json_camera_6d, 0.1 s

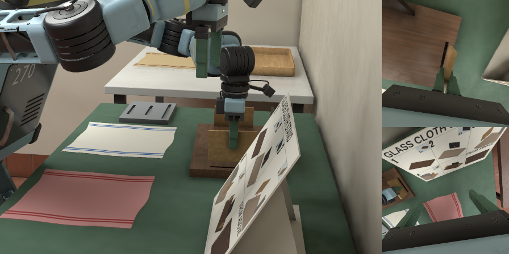R 35 -119 1229, -3 96 29, -24 27 -93, 110. L 105 40 1579, -2 96 28, -6 28 -96, 7. Base. Camera 579, 3 -96 -29
{"right": {"position": [0.035, -0.119, 1.229], "rotation": [0.971, 0.093, -0.220, -0.238, 0.271, -0.933], "gripper": 0.110}, "left": {"position": [0.105, 0.040, 1.579], "rotation": [0.998, 0.036, -0.057, -0.065, 0.278, -0.958], "gripper": 0.007}, "base": [0.000, 0.000, 0.000]}

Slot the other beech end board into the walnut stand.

{"right": {"position": [0.035, -0.119, 1.229], "rotation": [0.971, 0.093, -0.220, -0.238, 0.272, -0.933], "gripper": 0.110}, "left": {"position": [0.106, 0.043, 1.582], "rotation": [0.998, 0.039, -0.054, -0.063, 0.280, -0.958], "gripper": 0.000}, "base": [0.000, 0.000, 0.000]}
